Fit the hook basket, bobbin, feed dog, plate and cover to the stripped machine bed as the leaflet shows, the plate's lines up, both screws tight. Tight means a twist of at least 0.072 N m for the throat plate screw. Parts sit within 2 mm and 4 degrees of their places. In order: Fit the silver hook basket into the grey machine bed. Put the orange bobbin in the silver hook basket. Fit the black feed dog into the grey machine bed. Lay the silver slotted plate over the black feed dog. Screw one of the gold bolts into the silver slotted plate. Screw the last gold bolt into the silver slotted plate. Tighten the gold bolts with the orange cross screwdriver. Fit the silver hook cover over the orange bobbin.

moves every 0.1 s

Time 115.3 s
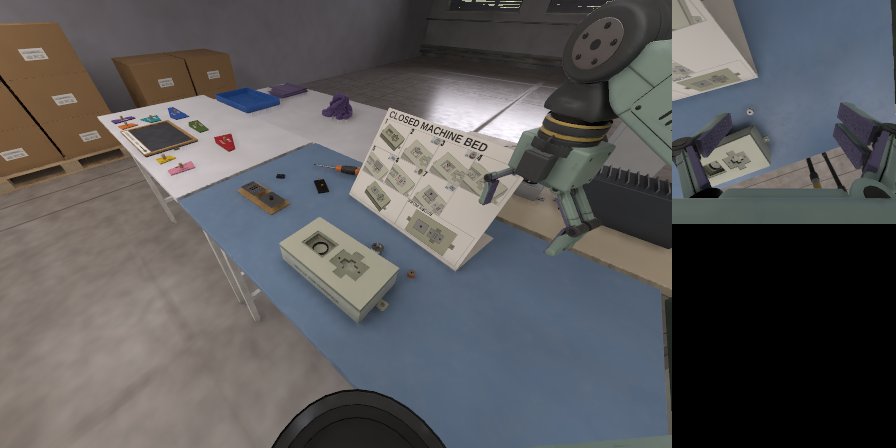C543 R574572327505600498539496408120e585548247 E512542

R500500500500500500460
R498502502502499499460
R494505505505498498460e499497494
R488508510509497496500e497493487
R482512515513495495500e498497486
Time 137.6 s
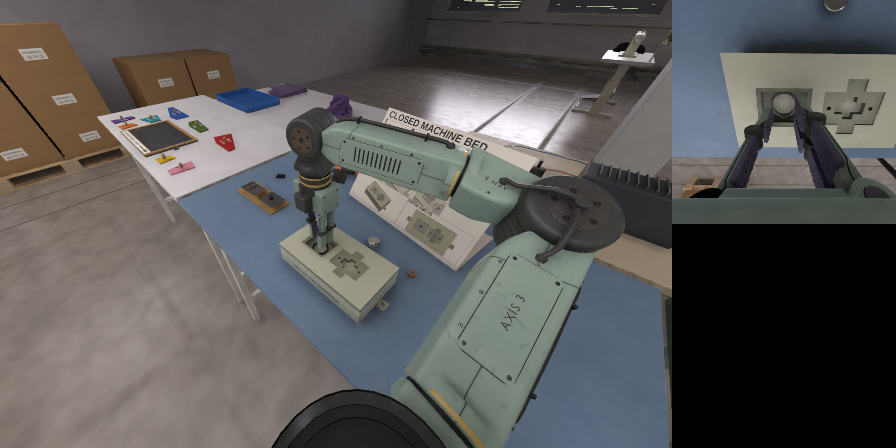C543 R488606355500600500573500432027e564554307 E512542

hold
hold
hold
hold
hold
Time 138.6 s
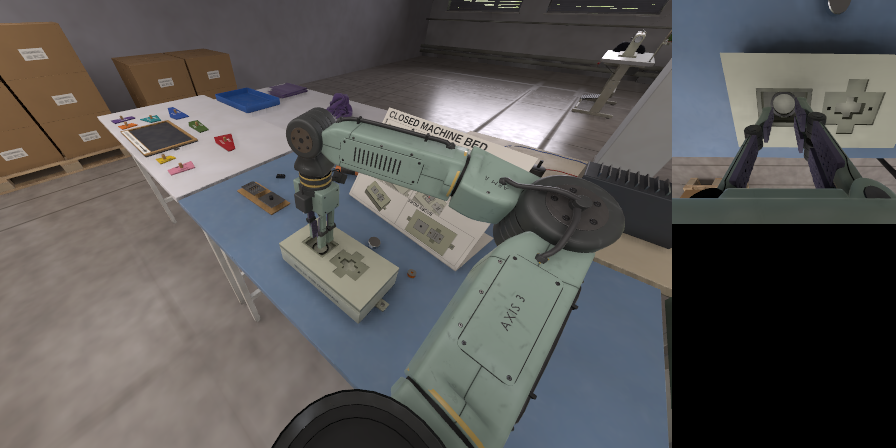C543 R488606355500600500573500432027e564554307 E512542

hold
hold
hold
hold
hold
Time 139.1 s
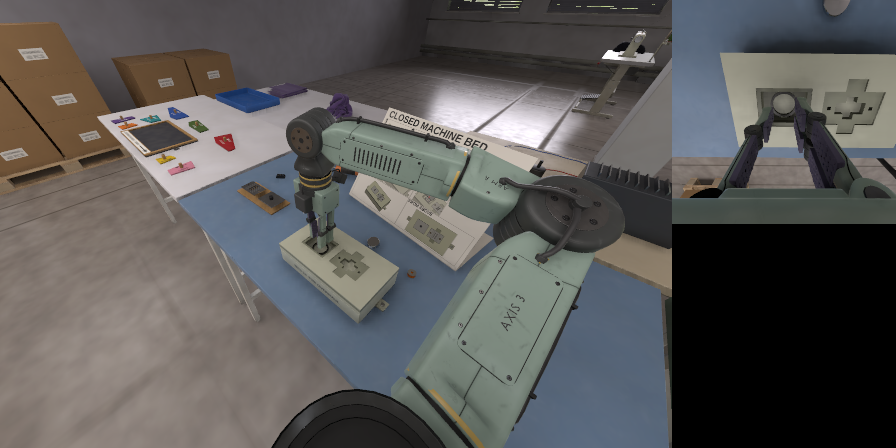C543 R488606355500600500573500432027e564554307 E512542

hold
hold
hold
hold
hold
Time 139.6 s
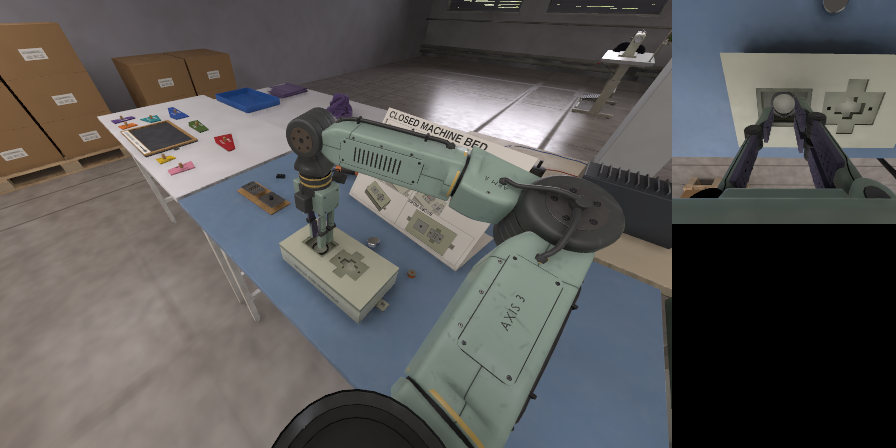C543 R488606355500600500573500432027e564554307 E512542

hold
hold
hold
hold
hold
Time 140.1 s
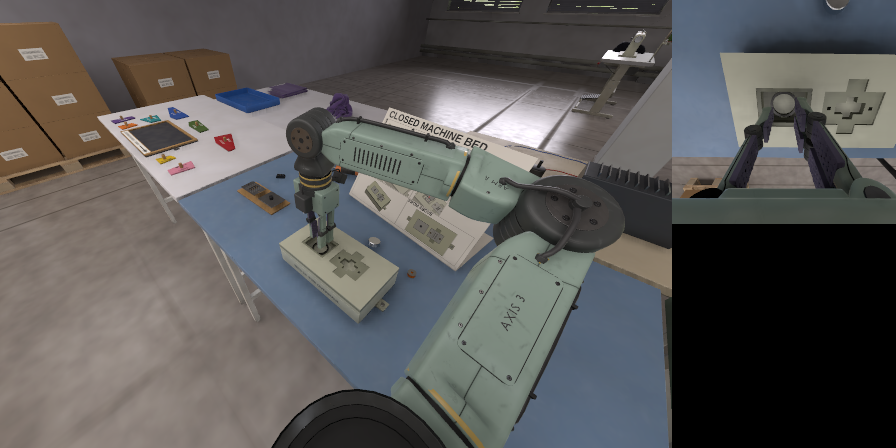C543 R488606355500600500573500432027e564554307 E512542

hold
hold
hold
hold
hold
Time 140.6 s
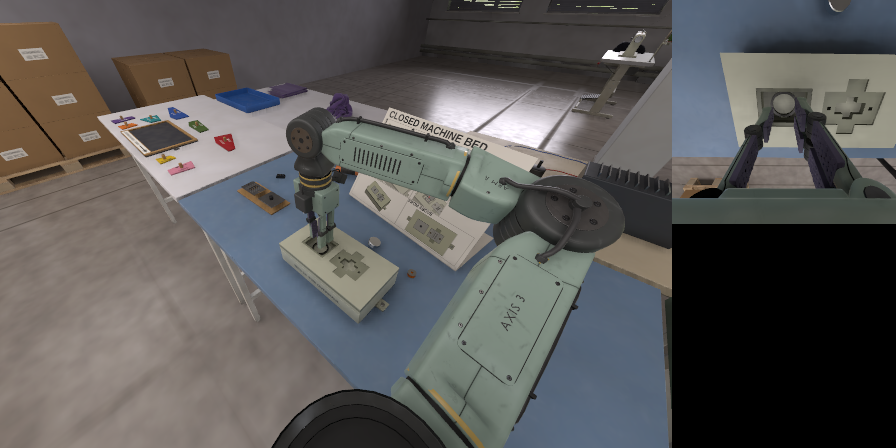C543 R488606355500600500573500432027e564554307 E512542

hold
hold
hold
hold
hold
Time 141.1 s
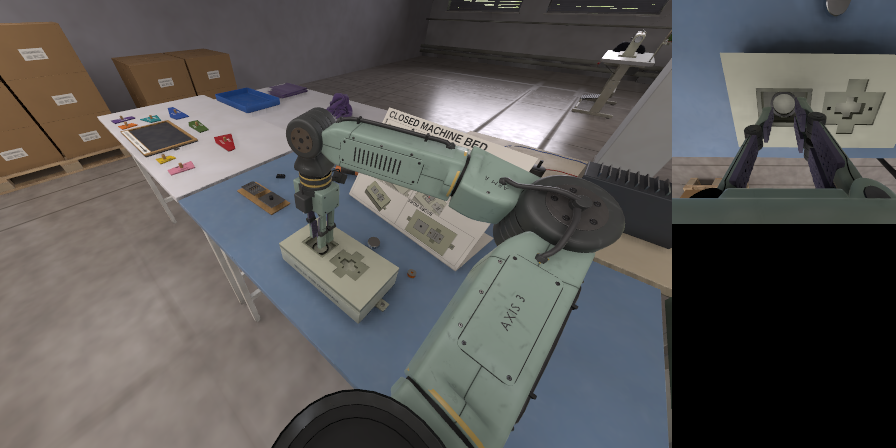C543 R488606355500600500573500432027e564554307 E512542

hold
hold
hold
hold
hold
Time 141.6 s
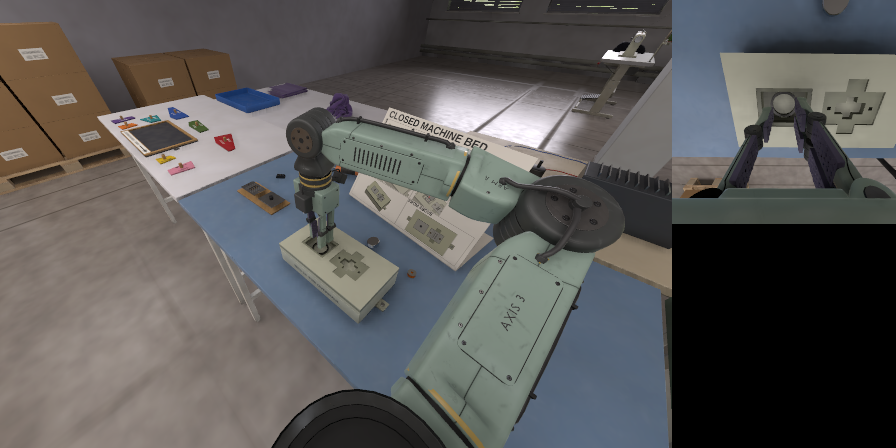C543 R488606355500600500573500432027e564554307 E512542

hold
hold
hold
R500494500500500500521
R501488500
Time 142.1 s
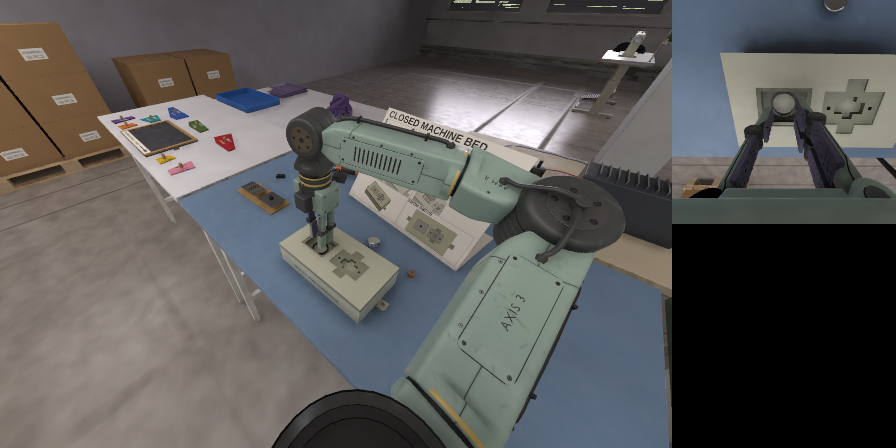C543 R488605355500600500573500432028e564554307 E512542

R506483502498496500500
R513481505495492500500
R522488509492486501500e501503501
R529497512490482501500
R536502514488478502500e501510504
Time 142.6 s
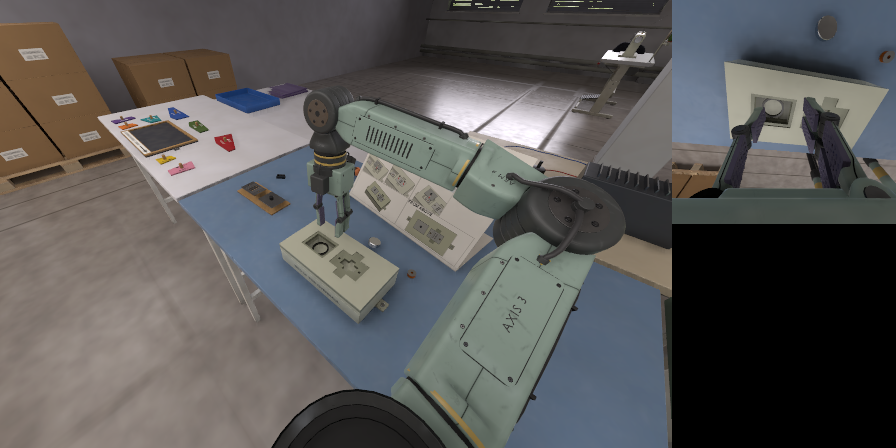C542 R497599359500599490585495447048e564555307 E512542

R537504515487476503500e497500503
R539503515486476504500e494492502
R537502515487477505500e491495506
R538505515488477506500e490498509
R536511515488478507500e490503511
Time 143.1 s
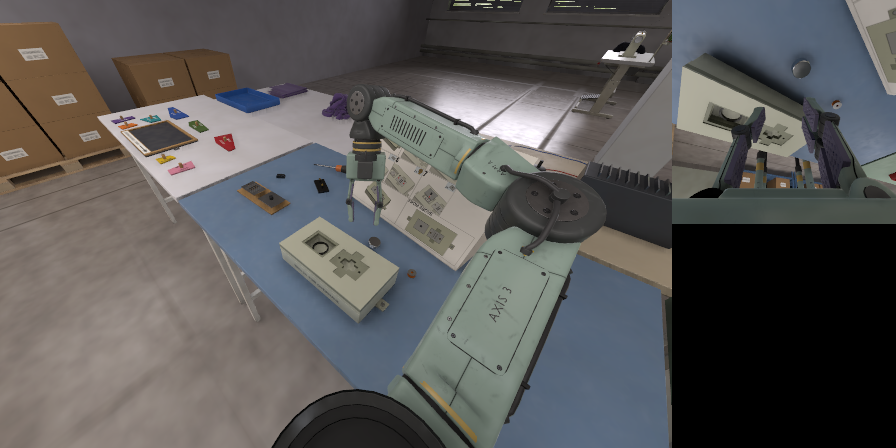C542 R517600366501594466599495489048e561554310 E512542

R525523510492485505500e495511510
R514534506495491502500e498512506
R505534502e499505502
R501529501e500504502
R500522500501500500500e503506500
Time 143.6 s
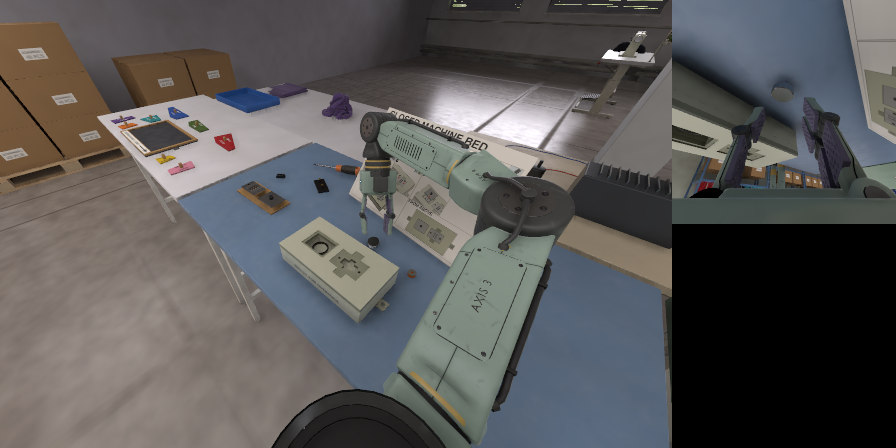C543 R524615370502590457600500505048e559559313 E512542

R500517500e503507500
R500513500e502505500
R500511500
R500508500
R500506500
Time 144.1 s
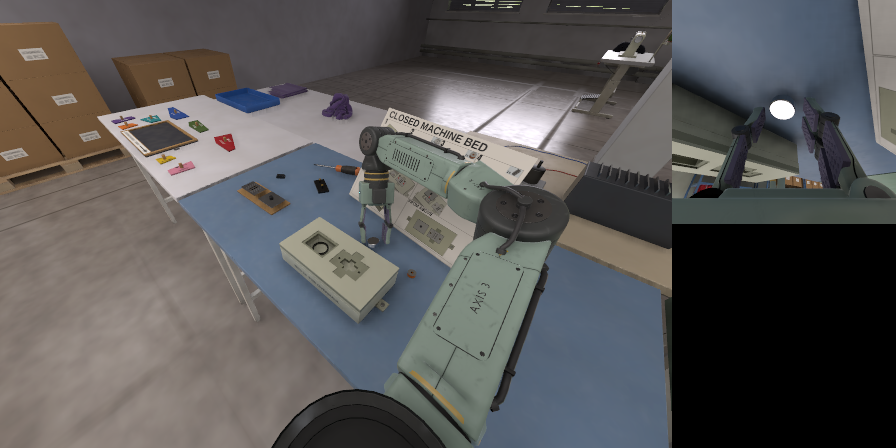C542 R524622370502591458600500505048e560562313 E512542

R500503500
hold
hold
hold
hold
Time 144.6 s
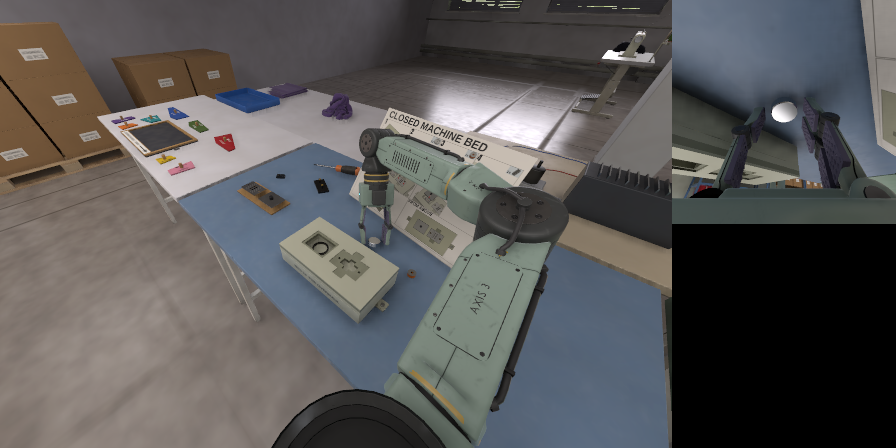C543 R524623369502591458600500505048e560562313 E512542

hold
hold
hold
hold
hold
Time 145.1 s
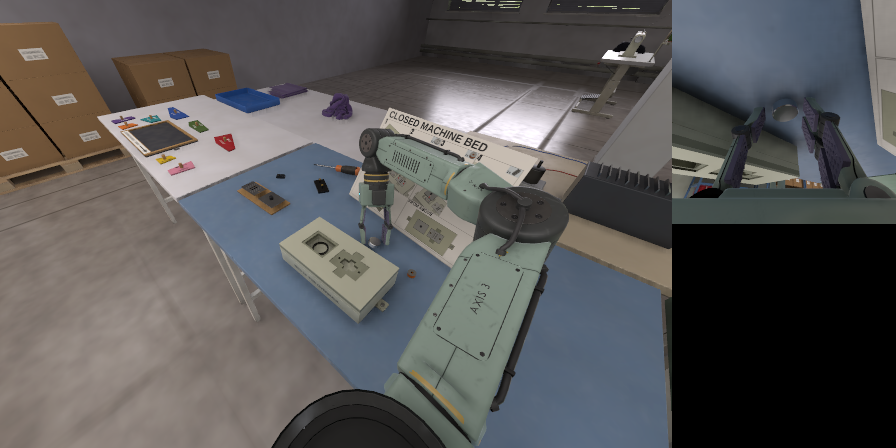C543 R524623369502591458600500505048e560562313 E512542

hold
hold
hold
hold
hold
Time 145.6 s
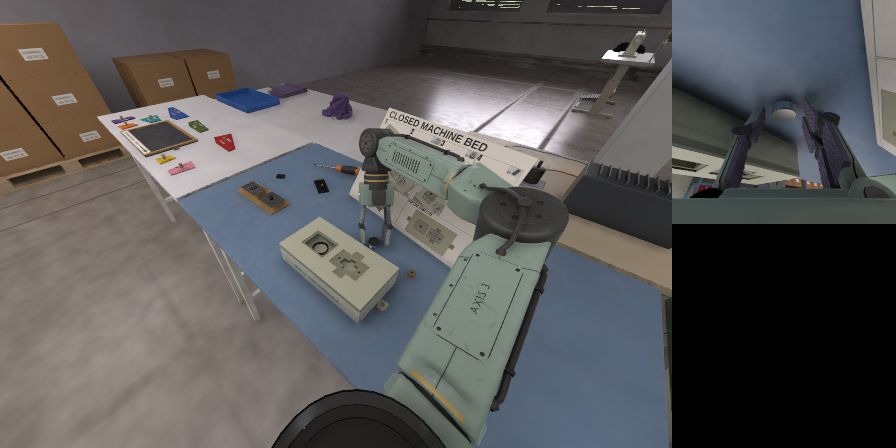C543 R524623370502591458600500505048e560562313 E512542

hold
hold
hold
hold
hold
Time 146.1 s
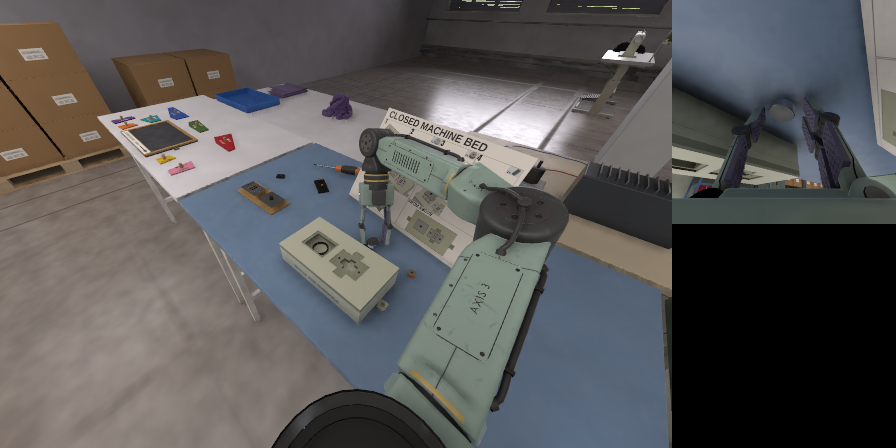C543 R524623369502591458600500505048e560562313 E512542

hold
hold
hold
hold
hold
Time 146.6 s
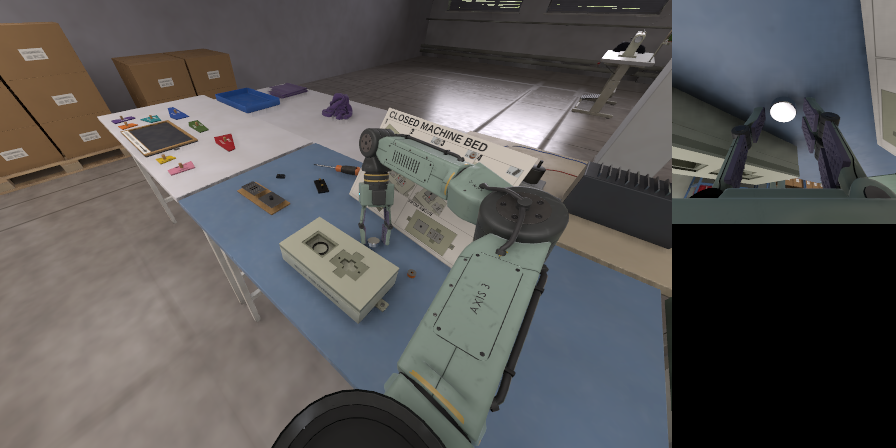C543 R524623370502591458600500505048e560562313 E512542

hold
hold
hold
hold
hold
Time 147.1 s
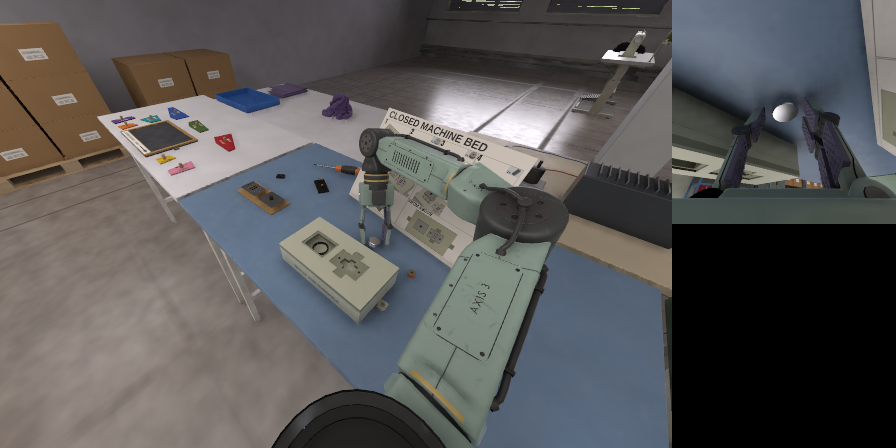C543 R524623369502591458600500505048e560562313 E512542

hold
hold
hold
hold
hold
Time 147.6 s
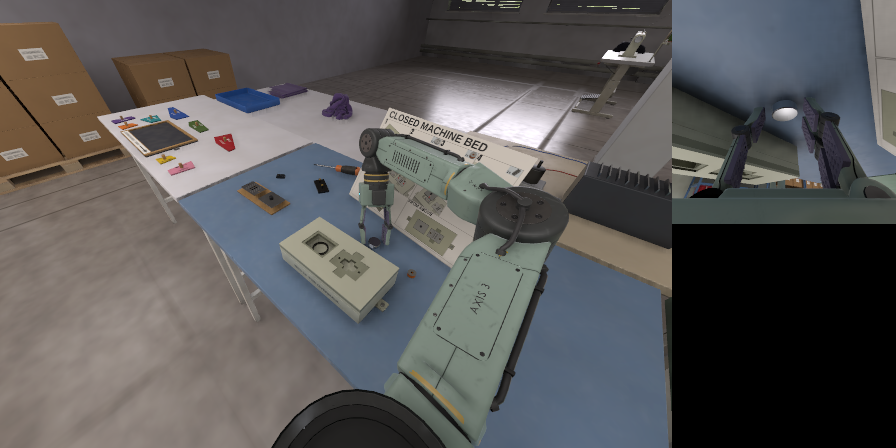C543 R524623369502591458600500505048e560562313 E512542

R500500500500500500476
hold
hold
hold
hold
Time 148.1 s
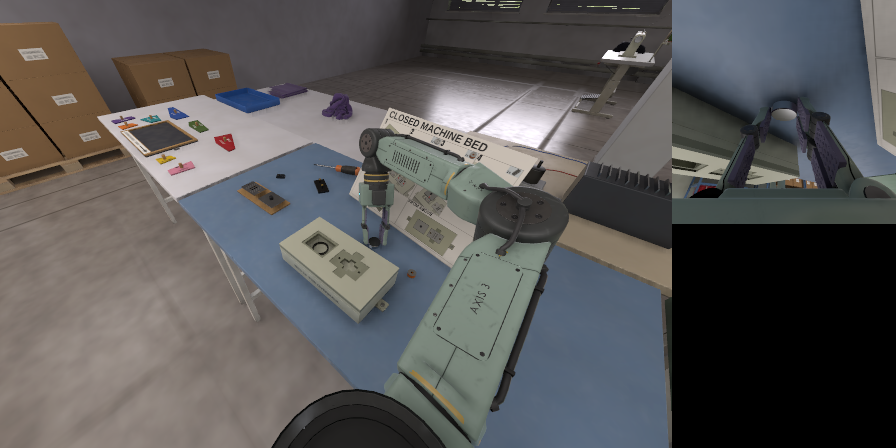C543 R524623369502591458600500505033e560562313 E512542

hold
hold
R500496500
R500490500
R500482500
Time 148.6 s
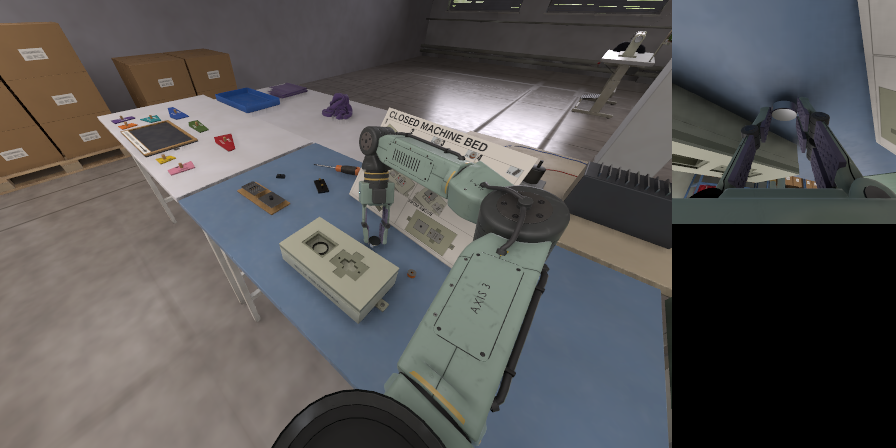C543 R524621369502591458600500505032e560561313 E512542

R500476500
R498468500501500500500e496482497
R494463501504500499500e495476495
R482465501511501498500e498475491
R471473502518502497500e502475485
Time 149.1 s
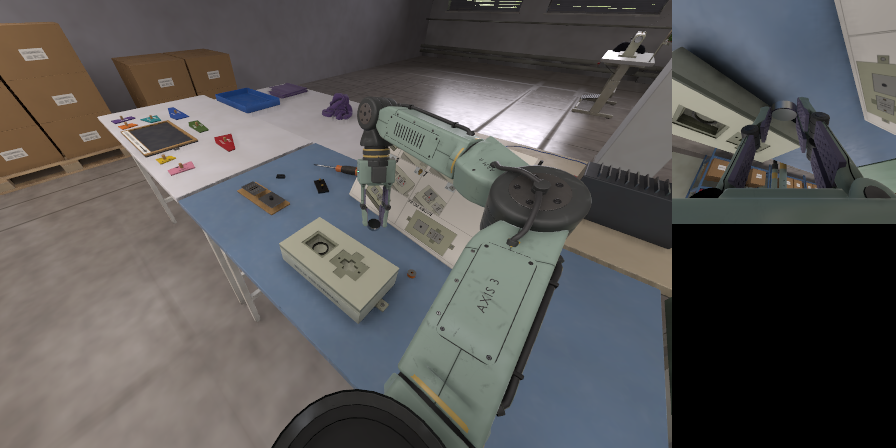C543 R521604370503594465600498504032e559552310 E512542

R463483503522502497500
R461493503524502498500e508494489
R460498503525502498500e509501492
R462499503524502498500e506507498
R461498503524502499500e504514504
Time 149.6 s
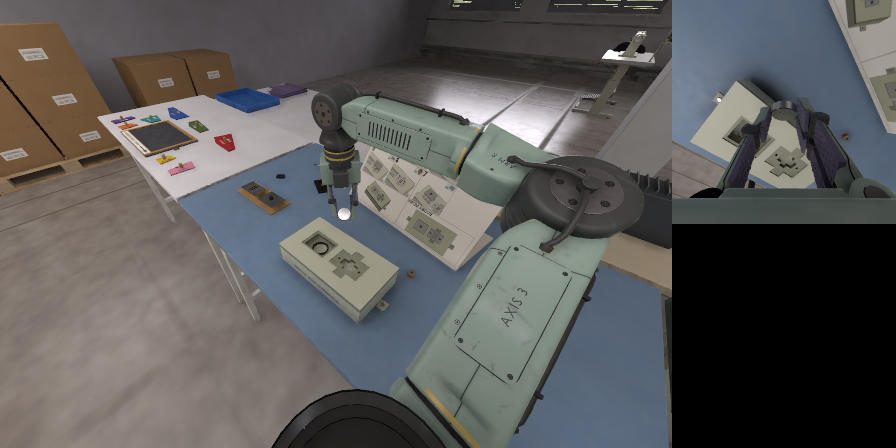C542 R501600371508599508600492498032e562548305 E512542

R461499504525502499500e499513508
R461499504525502498500e494511512
R461498503525502499500e489508514
R460497503525502499500e484499514
R461497503525502499500e479498517
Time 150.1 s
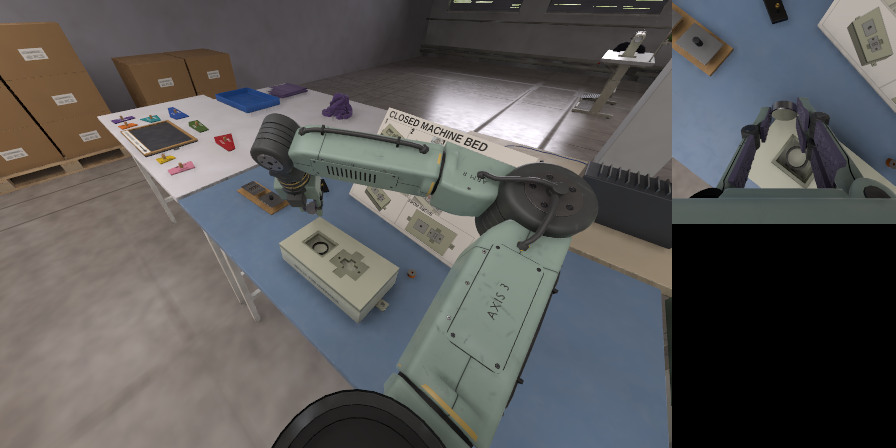C543 R480598373512585551599492490032e557552312 E512542

R461497503525502499500e474505523
R461498503525502500500e469504524
R460498503525501500500
R461497502525501499500
R464505502524501500500
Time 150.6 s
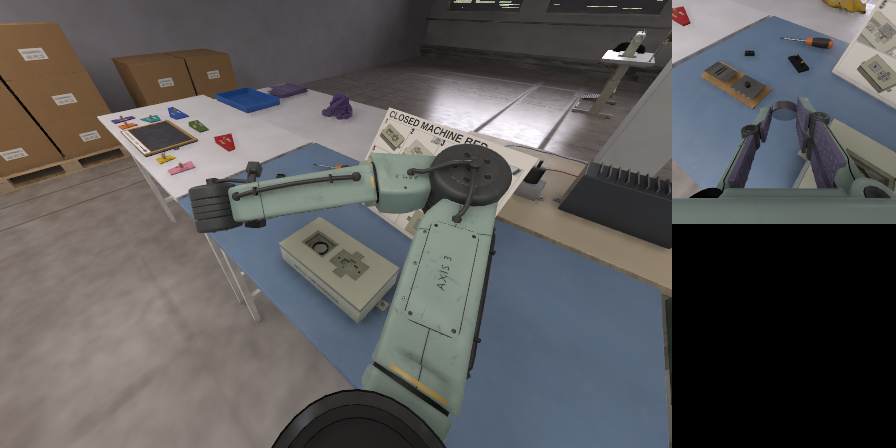C543 R461597375515557581599496485032e539551324 E512542

R467517501522500500500
R479528501514500500500
R491536499507500500500e477513512
R499535499e487510507
R501529499e493511505
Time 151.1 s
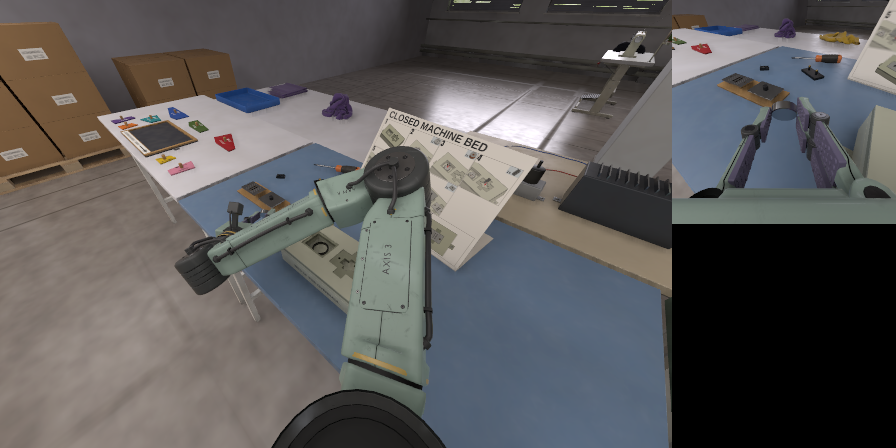C543 R449612375515532593599500484032e522557332 E512542

R501523500e497511504
R501517500
R501512500
R500511500
R500508500
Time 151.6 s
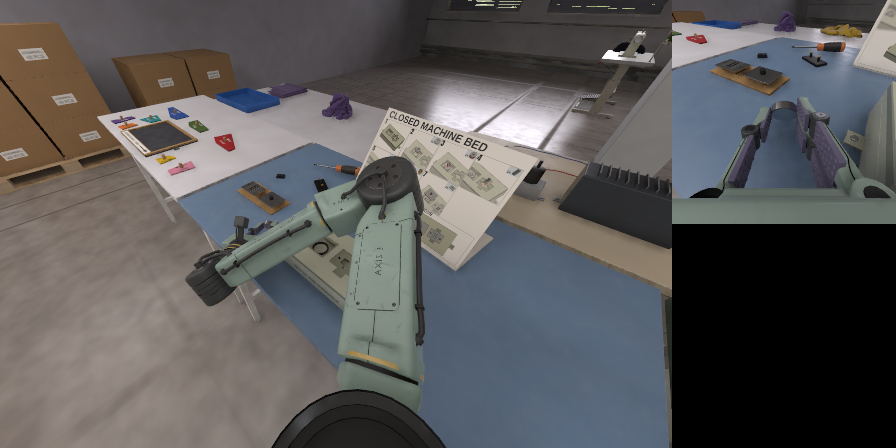C542 R449621375515533593599500484032e520562333 E512542

R500505500
hold
R500501500
hold
hold
R500500500504500499500
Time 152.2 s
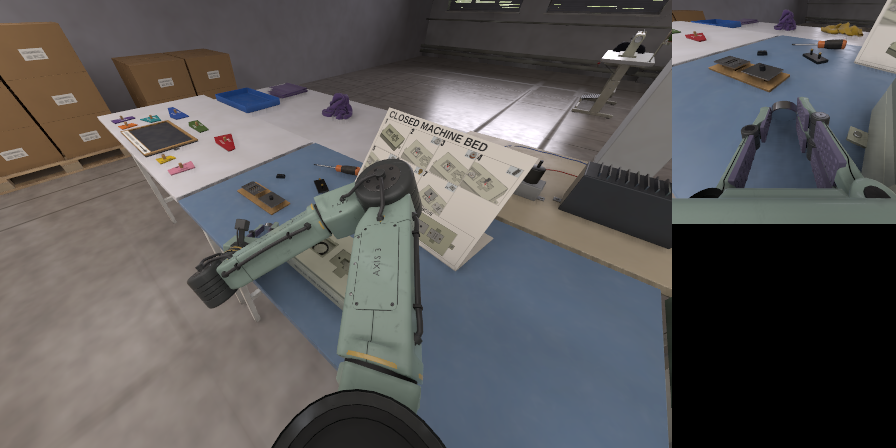C543 R449622375515533593599500484032e520563334 E512542

R500500500507500499500
R500501500506500499500
hold
hold
hold
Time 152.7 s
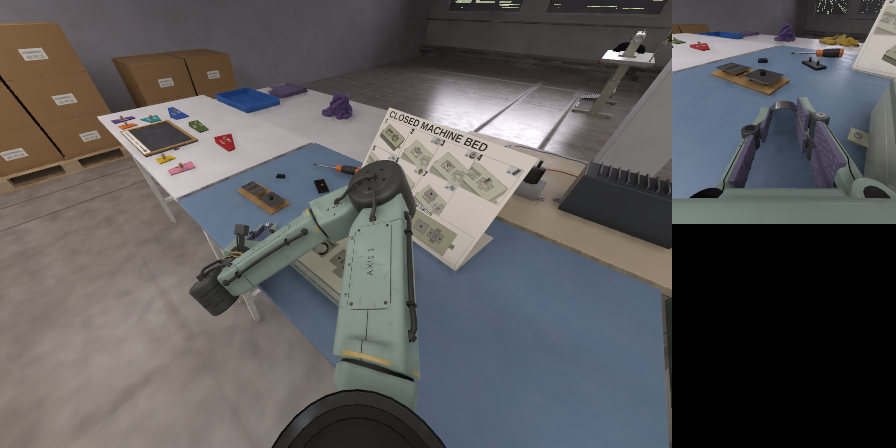C543 R449622375516526595599500484032e517564334 E512542

R500500500500500500515
R500500500500500500514
hold
hold
hold
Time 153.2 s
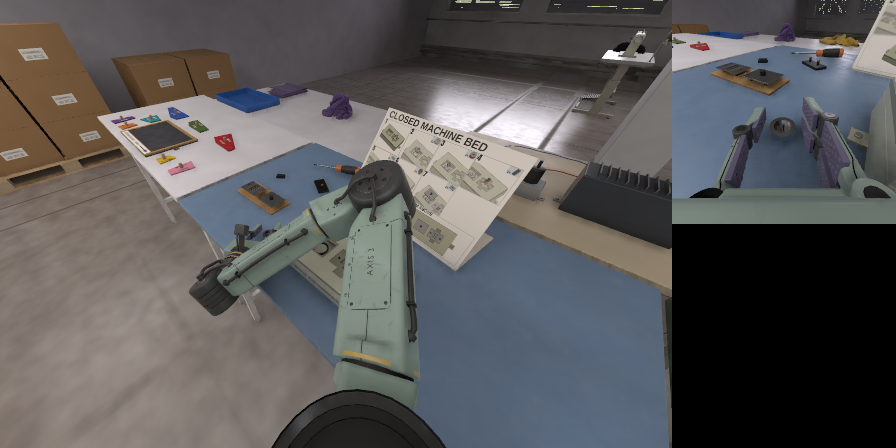C543 R449622375516526595599500484046e517564334 E512542

hold
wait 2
R500496499
R500490498
R500482497
R499474496499500501500
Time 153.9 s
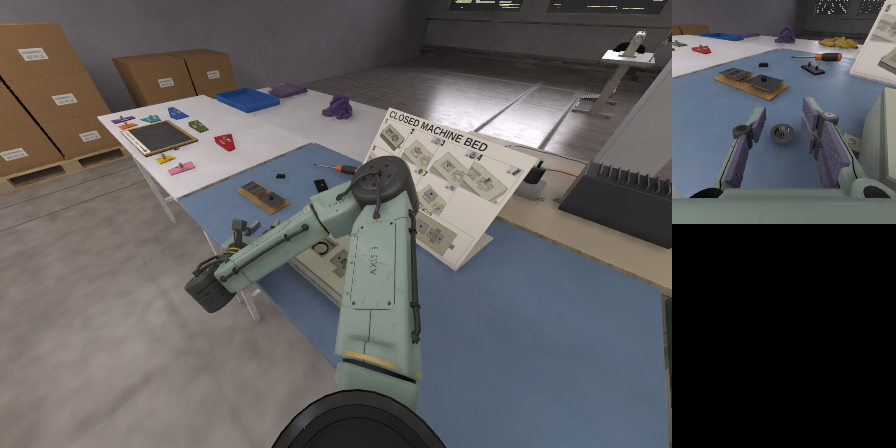C543 R449617374515526595599500484046e518561334 E512542

R499473496493501504500
R500480498483503510500
R500487499476505514500e528501493
R500493500473507515500e523507495
R500495500471509515500e517513498
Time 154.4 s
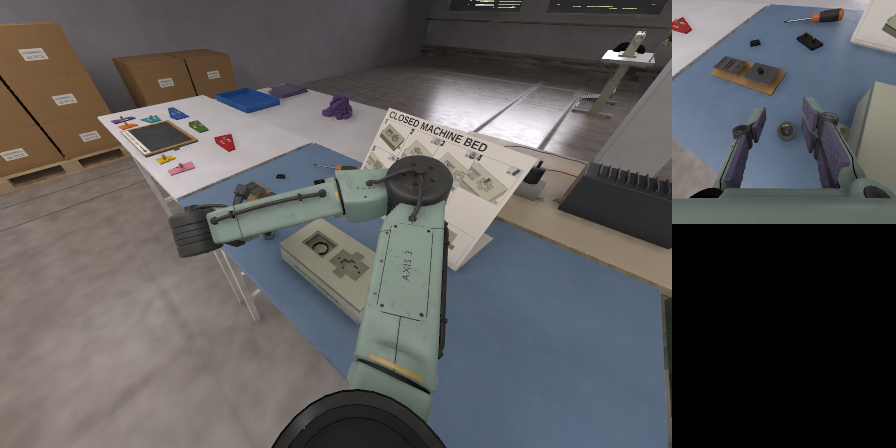C542 R449609373514562577595513472046e529559330 E512542

R500496501471510515500e511516500
R500498501471511514500e504515502
R500502501471512512500
R500505502472512511500e496503502
R501509503474512510500e495502502
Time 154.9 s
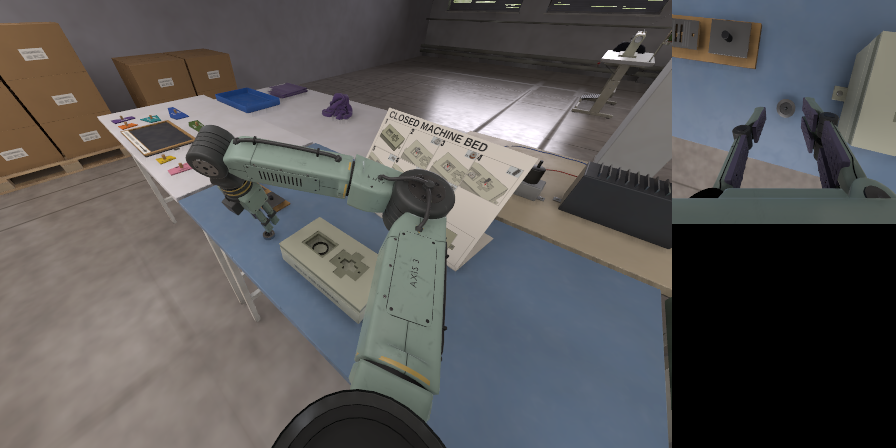C543 R449609374507595532583512445046e531566331 E512542

R501508503478511508500e495508503
R500508503481509506500e492513505
R500507503485506505500e494512504
R501505502490504503500e495508503
R500504501494503501500e497502501
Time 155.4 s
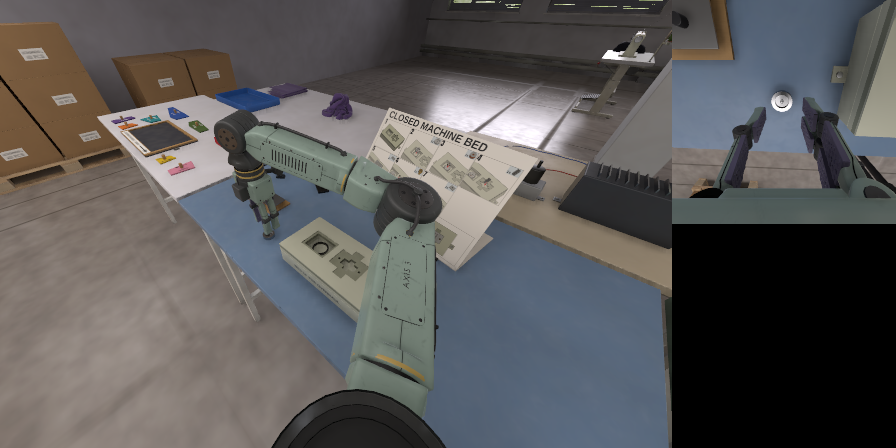C543 R449612375500600503574502433046e528571333 E512542

R500502500496502501500e498495500
R500501500
R501500501499501500500e500493499
Re499491499
hold
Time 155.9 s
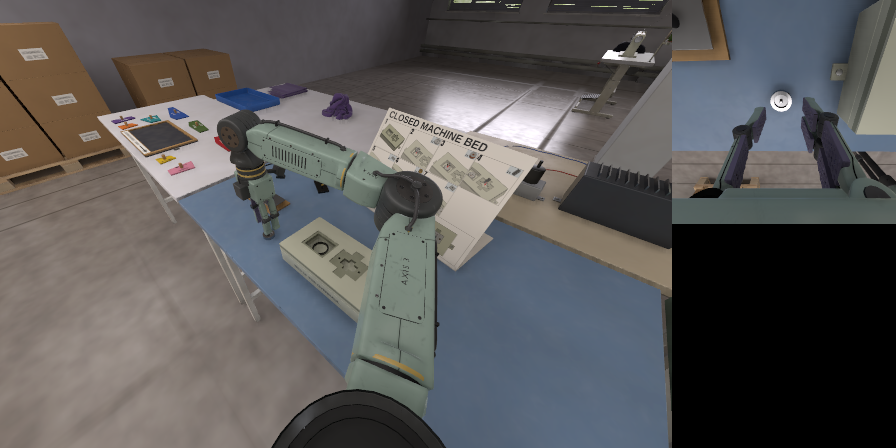C543 R449613375500600500573500432046e528568333 E512542

hold
hold
R499505502
R499510503
R500516503
R500518503
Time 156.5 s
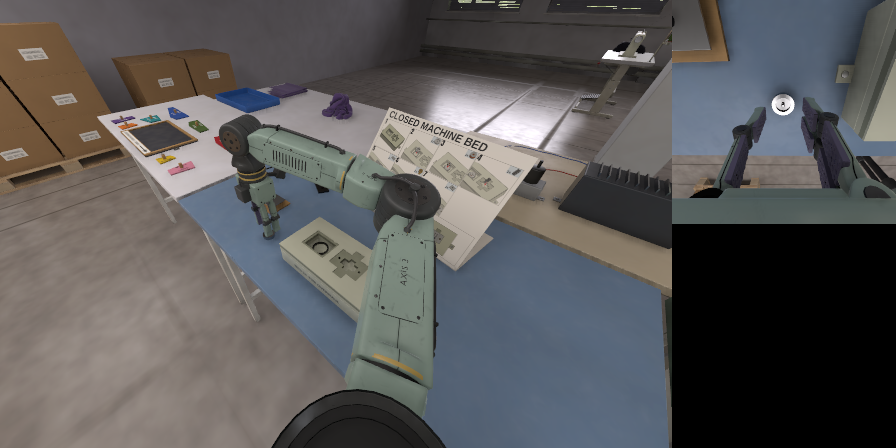C543 R449617376500600500573500432046e527570333 E512542

R500516502
R500511500
R500507500501500500500
R500505500
hold
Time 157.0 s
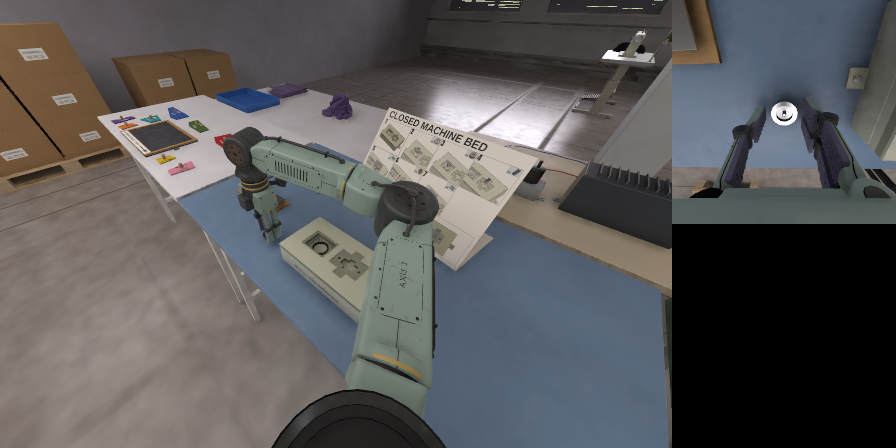C542 R449623377500600501573500432046e528573333 E512542

hold
R500500500
hold
hold
R500500500500500500481
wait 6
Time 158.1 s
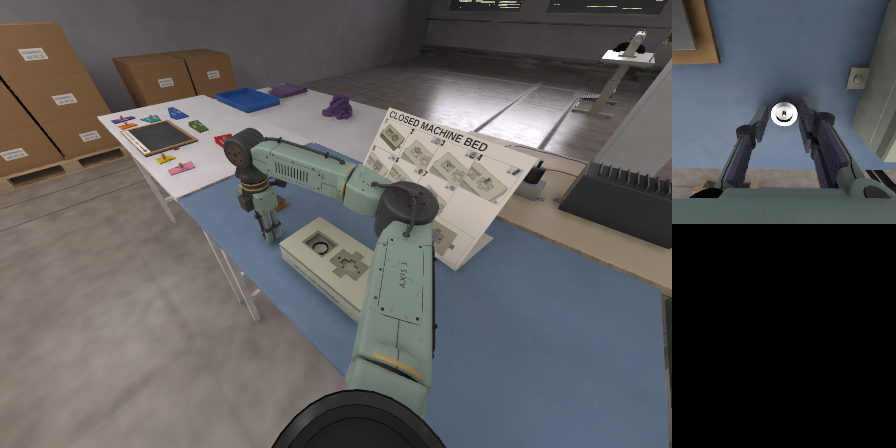C543 R449623377500600501573500432041e528573333 E512542

hold
hold
hold
R500497500500500500491
R500491500
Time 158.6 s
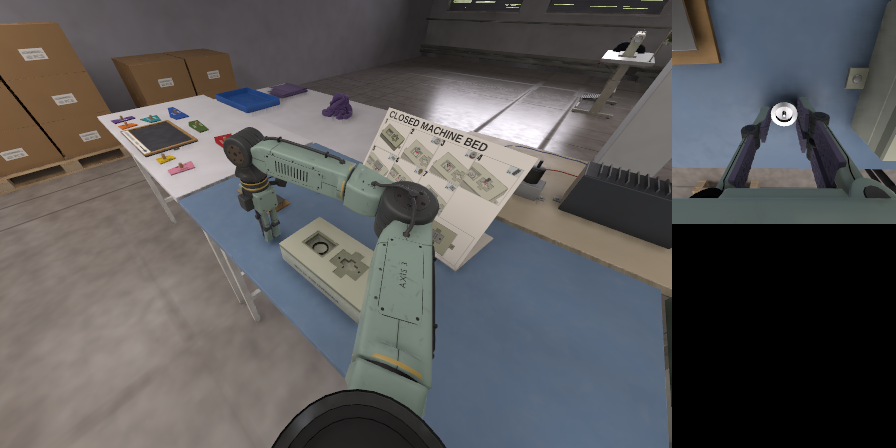C543 R449622376500600500573500432032e528573333 E512542

R500482500e498487499
R501473499
R508466496
R519463490
R530468483e529477484
